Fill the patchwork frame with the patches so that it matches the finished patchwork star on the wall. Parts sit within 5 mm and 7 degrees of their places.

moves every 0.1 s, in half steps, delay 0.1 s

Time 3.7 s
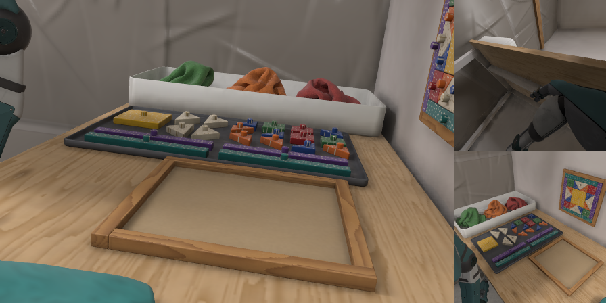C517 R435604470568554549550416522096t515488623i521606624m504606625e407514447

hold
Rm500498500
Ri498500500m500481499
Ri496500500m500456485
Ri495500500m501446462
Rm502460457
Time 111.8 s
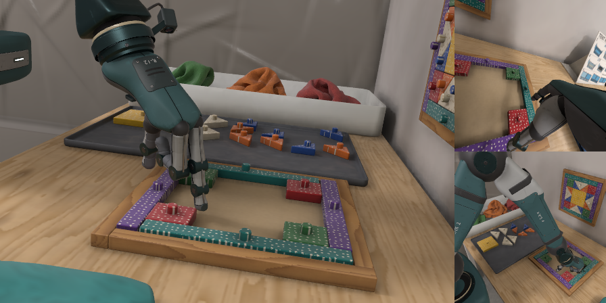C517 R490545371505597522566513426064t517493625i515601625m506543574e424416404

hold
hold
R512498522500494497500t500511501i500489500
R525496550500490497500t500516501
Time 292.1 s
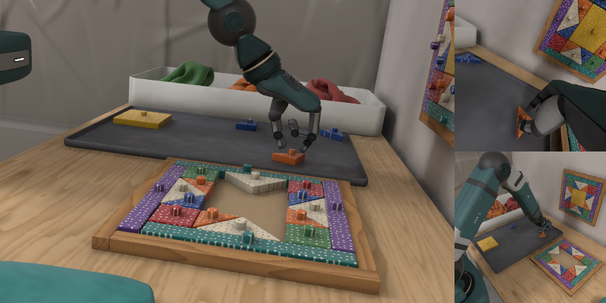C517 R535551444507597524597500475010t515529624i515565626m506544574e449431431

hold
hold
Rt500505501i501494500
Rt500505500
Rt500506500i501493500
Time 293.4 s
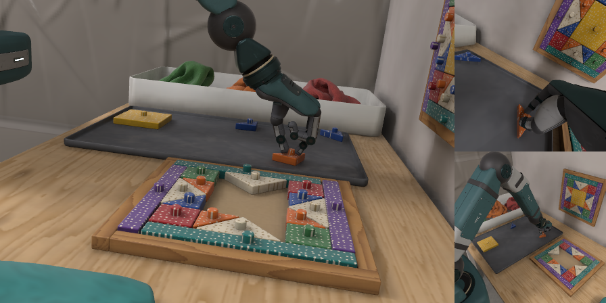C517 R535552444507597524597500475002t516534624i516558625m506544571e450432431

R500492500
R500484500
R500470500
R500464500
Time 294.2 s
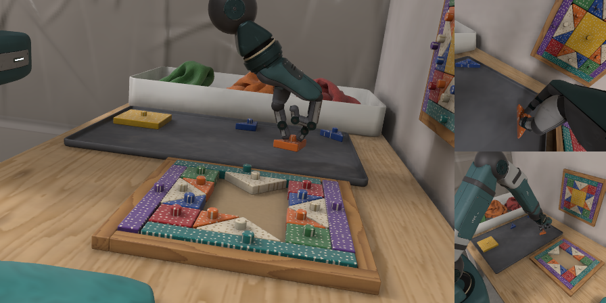C517 R535546444507597524597499475002t515533624i516557626m506544570e446428431

R496480486496498502500
R492462464489492501500
R483460426476484500500
R473474395463474499500
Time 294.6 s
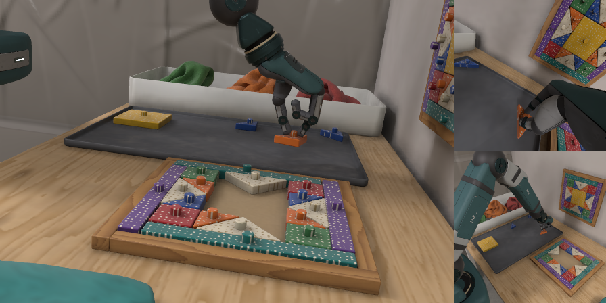C517 R535542441506598521597499477002t515533624i516557625m506544570e444426430

R468484380456470501500
R464490379455468502500
R454502381455468505500
R446518390456468507500
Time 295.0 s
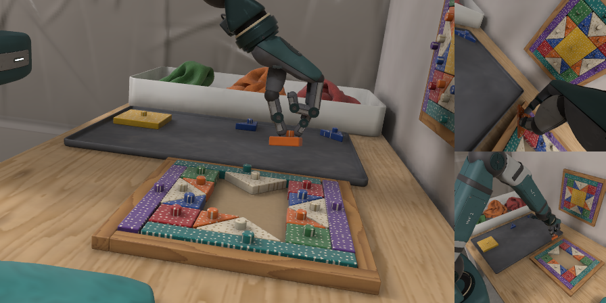C517 R529538417505600494600495499002t515533624i516557625m506544570e438422422

R459540423469478504500
R477558457485490502500
R492554476494498503500
R499538480499502501500
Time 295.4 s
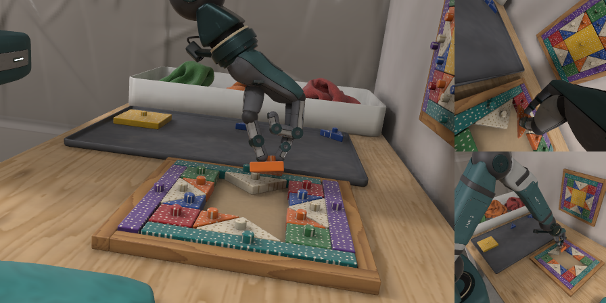C517 R521545401505596473599499515002t515533624i516557625m506544570e439423417

R502522480
R503516481500504500500
R508512491500502500500
R510510501t501506499m500500499
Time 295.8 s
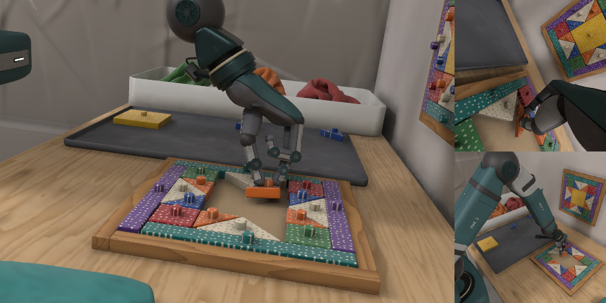C517 R521551397504596472599500514002t515533624i516557625m506544569e443426415

R507506504500498500500
hold
Rt502505499i500497500
hold
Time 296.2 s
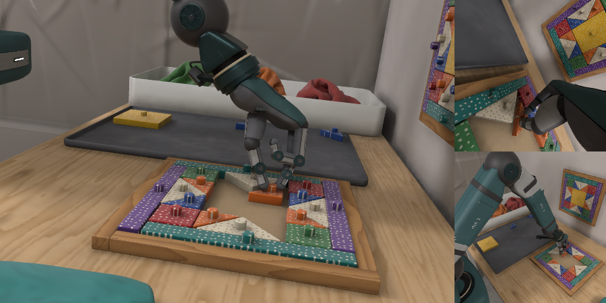C517 R522552397504596472599500514002t515533625i516556625m506544569e444427414

R500504503
R502502513503500500500
R506500524
R509502529503498500500
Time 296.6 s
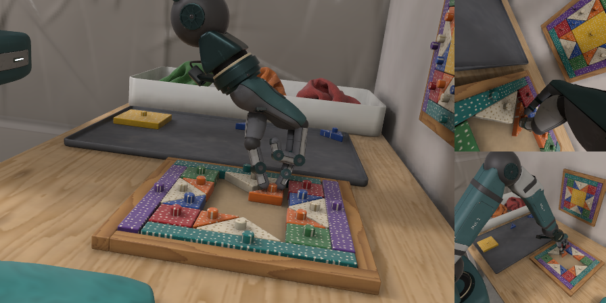C517 R522552398504596473599500514002t515533625i516556626m506544569e444427415

R511504526501496501500
R508504518
hold
hold
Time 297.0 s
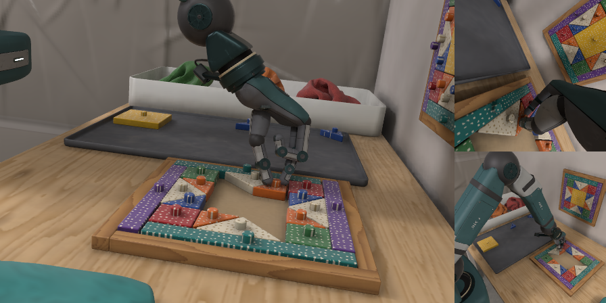C517 R524552403504596474599500516002t515533625i516556626m506544569e445428417

R499504501500500500500
hold
Rt501504499i500498499
Rt500501500i500499500
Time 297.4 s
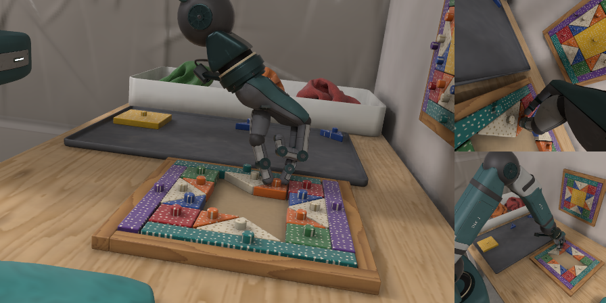C517 R524552403505596474599500516002t515533625i516557626m506544569e445428417

Rt500499500i500501500
Rt500496500i499503500
Rt500495500i499505500
Rt500495500i499509500m500500502
Rt500500499i499509500
R501502501i499508500m500500502
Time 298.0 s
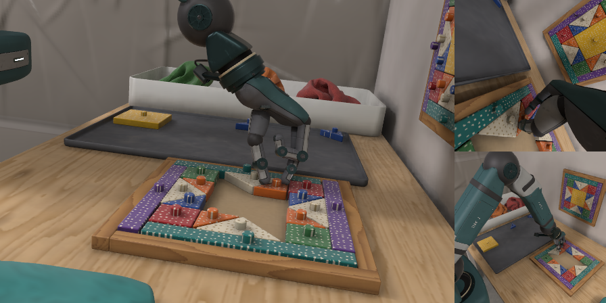C517 R524552403505596474599500516008t515528625i516559625m506544569e445428417

Rt501503500i500504500m500500502
Ri499500500m500500502
Rt500501500i500499500m500500502
Rm500500502
hold
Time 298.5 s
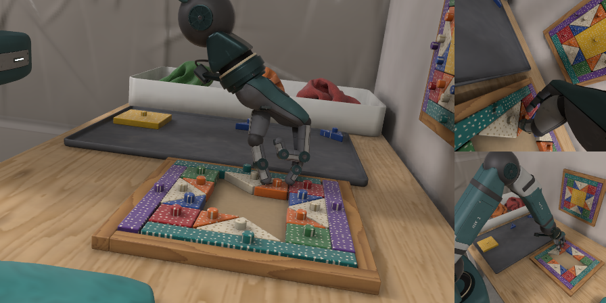C517 R524552403504597474599500516009t515530625i515565625m506544572e445428417

R501498499t500498500i500501500
R503480494503506500500
R509460487510516498500
R525462466524536497500
R538478446535554497500
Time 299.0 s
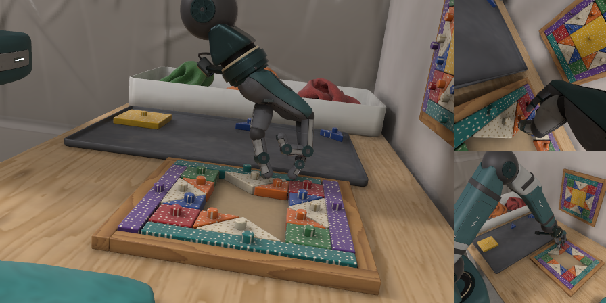C517 R525548402504597477599499511011t515528624i515565625m506544574e443426417

R535500446532550497500
R522510461521536497500
R507510480510518498500
R502504491
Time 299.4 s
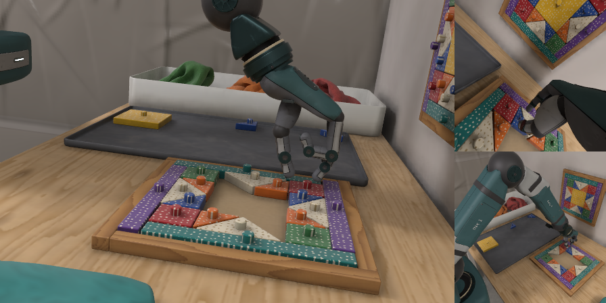C517 R532547394501600497598499478011t515528624i515565625m506544574e445429412

hold
hold
R499514499
R497524497
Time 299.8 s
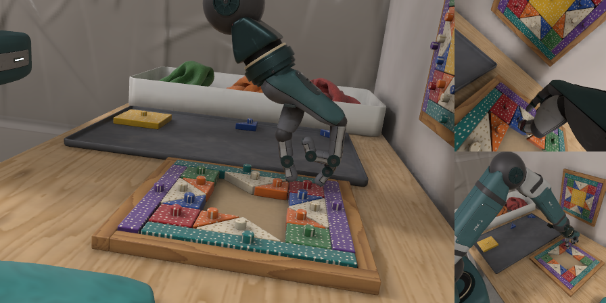C517 R532547393501600499597498476011t515528624i515565625m506544574e446429412

R499526499
R500518500
hold
hold
